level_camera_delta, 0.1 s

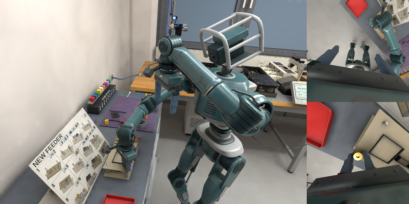R -93 741 679, 1 100 0, -58 1 81, 31. L 61 348 633, 0 100 0, -41 0 91, 110. Base. Camera 824, 3 48 88, 100 -5 0

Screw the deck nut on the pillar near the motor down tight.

R499499500499448500500 L500500500 B500500500
